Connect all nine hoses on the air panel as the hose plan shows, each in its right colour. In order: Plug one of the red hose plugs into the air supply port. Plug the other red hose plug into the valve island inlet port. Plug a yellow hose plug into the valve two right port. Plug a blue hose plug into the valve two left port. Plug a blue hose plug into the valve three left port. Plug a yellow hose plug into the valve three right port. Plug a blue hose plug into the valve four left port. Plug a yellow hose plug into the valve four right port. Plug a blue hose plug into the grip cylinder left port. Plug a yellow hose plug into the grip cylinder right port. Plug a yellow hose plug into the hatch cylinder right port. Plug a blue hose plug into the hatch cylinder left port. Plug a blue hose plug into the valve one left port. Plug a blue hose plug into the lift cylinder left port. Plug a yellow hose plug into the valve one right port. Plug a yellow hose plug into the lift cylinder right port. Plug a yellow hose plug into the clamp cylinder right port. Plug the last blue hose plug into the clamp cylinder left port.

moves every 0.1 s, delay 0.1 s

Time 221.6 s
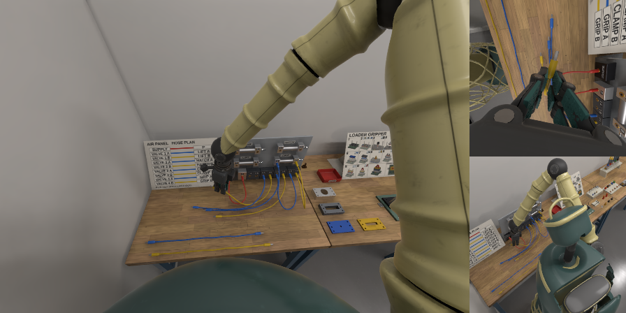C544 R487644349490599504538500592012e561492322 E506543

R535479496499512499500
R537481498499513500500
R539482500500513500500
R540483501500513499500
R540484503500513499500
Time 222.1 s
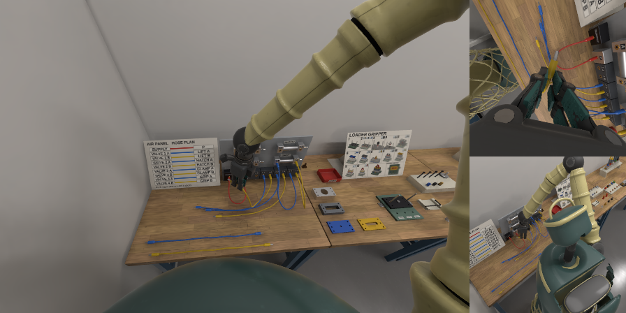C544 R506633347491599506558501581012e577481308 E506543

R541485505500513499500e531492478
R543488505499513499500
R543491505499514499500
R541493506500514499500
R539495507500513499500
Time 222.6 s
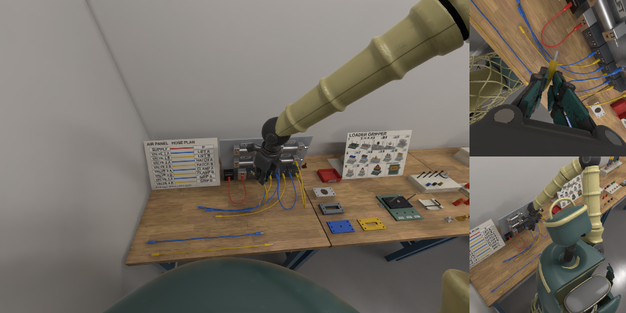C544 R529626349493600507577501564012e594477296 E506543

R540499509500512499500e521500487
R540501512500511499500
R541503514500511499500
R541503515500511499500
R539503518500511499500e518507496
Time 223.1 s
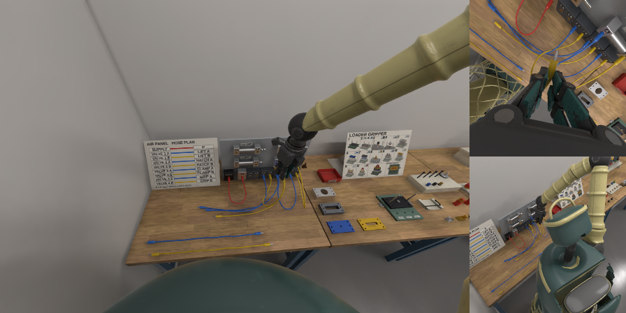C544 R551625354495600508589501545012e605477289 E506543

R539504520500511499500
R538506522501511499500
R535506523501510500500
R532507524500510500500
R531509526501510499500e509512511
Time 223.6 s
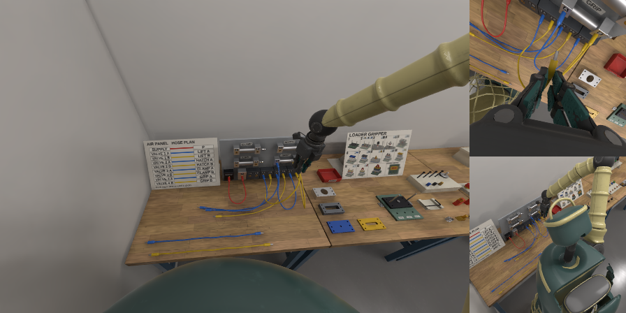C544 R573628365497600509597501526012e615482288 E506543

R530513529501509499500
R527514531501508500500
R519511530501507500500
R510507528502505499500
R502503522501503499500
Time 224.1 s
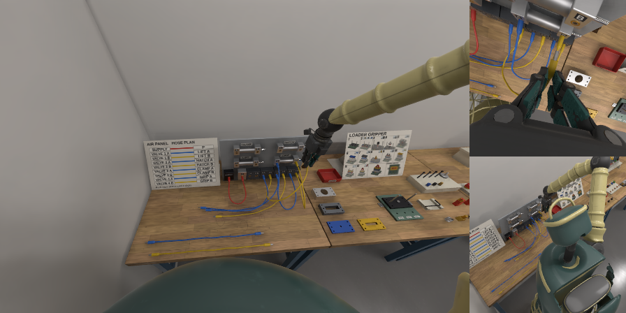C544 R588634380498600510600501509012e619491296 E506543

R498501516
R498499510
R499500504
hold
hold
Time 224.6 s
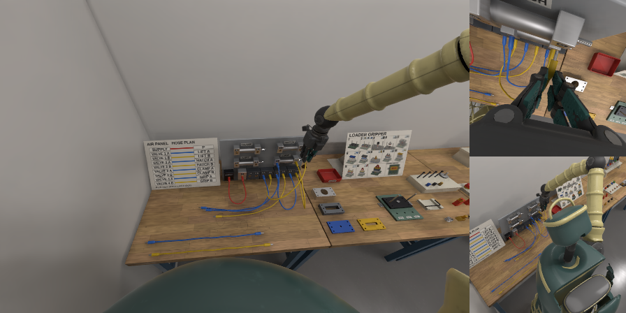C544 R589635388499599510600500507012e617494301 E506543

R499499500
hold
hold
hold
hold
hold
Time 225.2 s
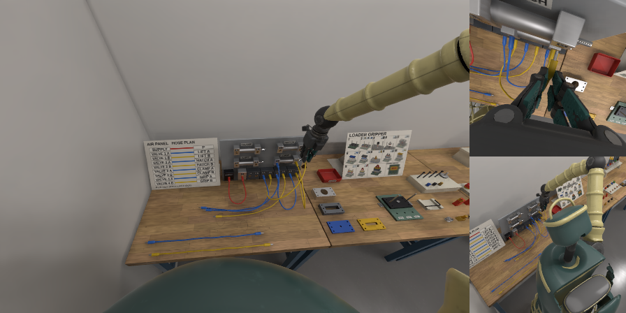C544 R589635389499599510600500507012e617494301 E506543

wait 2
R500499501
R500499503
R500499503
R499499503
R499499503
R499500502
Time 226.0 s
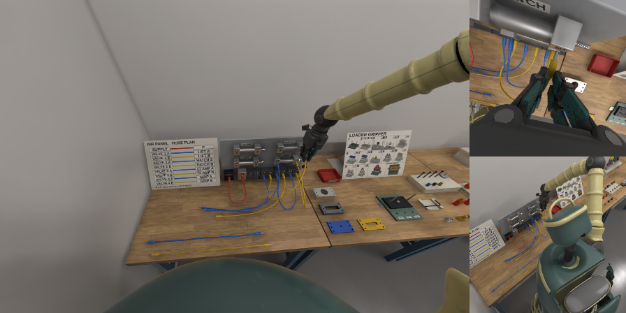C544 R589635390499599510600500507012e617494302 E506543

R500500502
R500499503
R500499504
R500500500500500500500
R500500500501500500500
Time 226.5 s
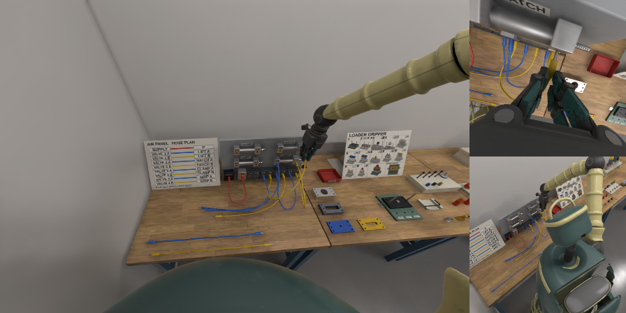C544 R588635391499600510600500507012e617495303 E506543

hold
hold
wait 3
R499499501
R500498501
R500497501
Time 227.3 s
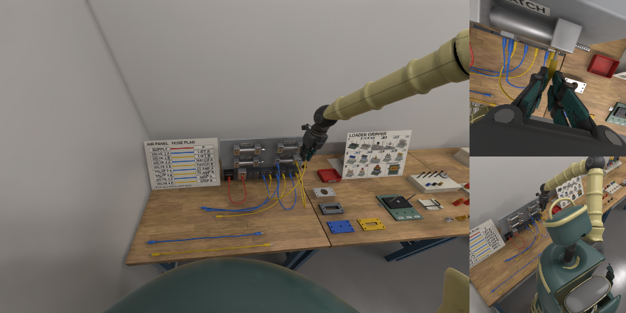C544 R589635390499599510600500507012e617494302 E506543

hold
hold
R499500501
R499500502
R500500503
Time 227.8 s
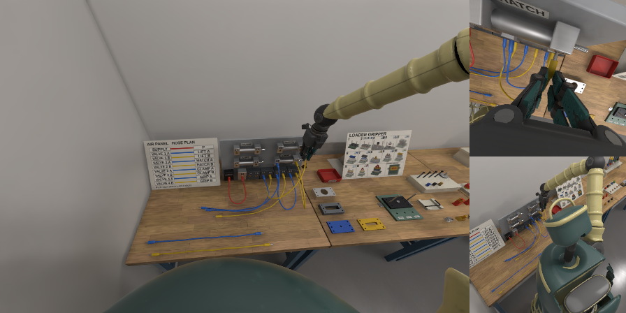C544 R589634391499599510600500507012e617494302 E506543

hold
R499499502
R499499503
hold
R499499503501500500500
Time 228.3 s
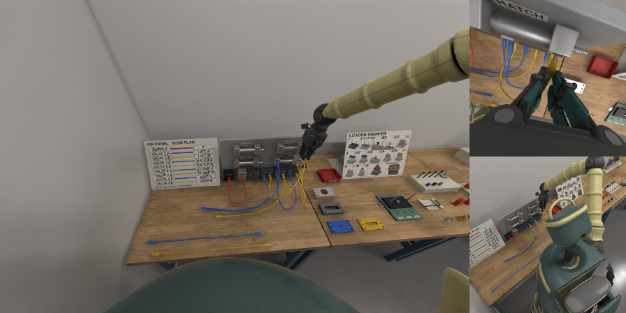C544 R589634392499600510600500507011e617495303 E506543

R499500503
R499500503
hold
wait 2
R500499503
hold
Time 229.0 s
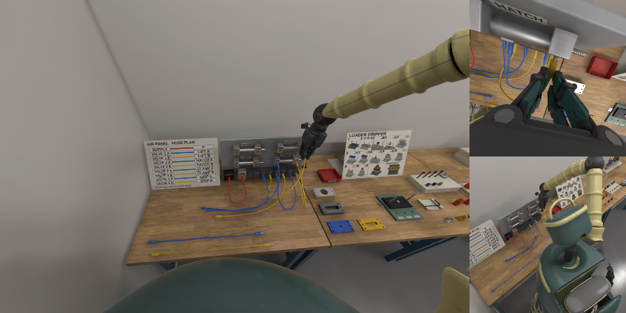C544 R588634393499599510600500507011e617495303 E506543

R499499504
R499499505
R499500505
R499500506
hold
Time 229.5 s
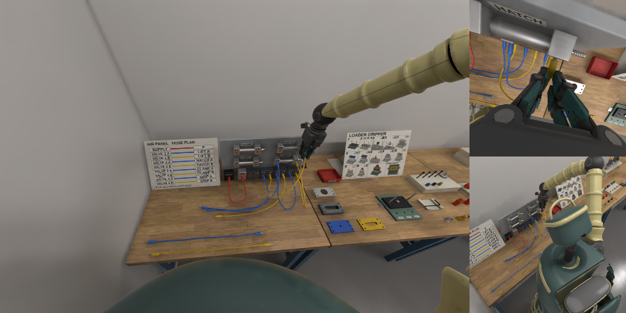C544 R588634393499600510600500507011e617496304 E506543

R499499507
hold
R499500507
R499500506
R499500507
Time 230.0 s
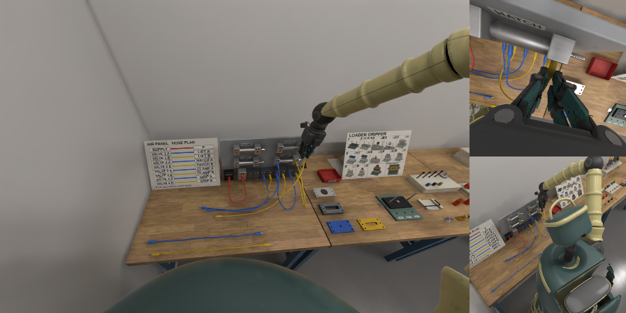C544 R588634395499600509600500507011e617496305 E506543

hold
R499500508
R499500509
R499500510
hold
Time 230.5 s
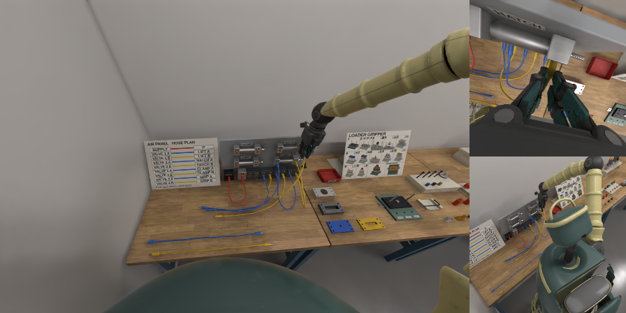C544 R588634395499600509600500507011e617497306 E506543

hold
R500501507
R500501504
R500501503
R499500502
R499500502
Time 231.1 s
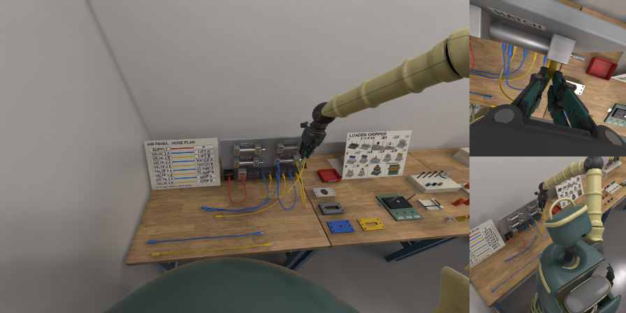C544 R589634394499600510600500507011e617496305 E506543

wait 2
R499500500
R500500499
R500500497
hold
R500500496
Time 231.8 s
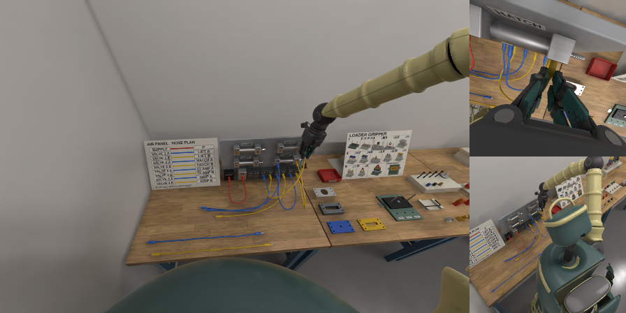C544 R588634394499599511600500507011e616495303 E506543

hold
hold
R499500499499500500514
R499500500499500500512
R500500501
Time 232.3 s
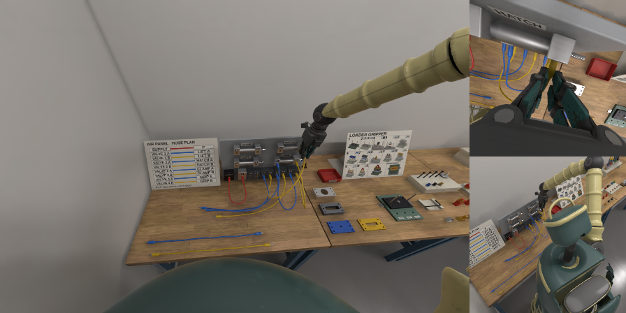C544 R588634394499599511600500507015e616495303 E506543

R500499501
R500498500
R499496498
R499491496
R500486495e504493490
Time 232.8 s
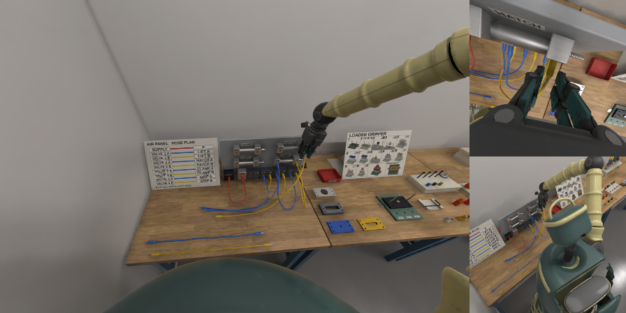C544 R588634394499599510600500507024e616495303 E506543

R500481493
R500479491
R500486493
hold
R499500501
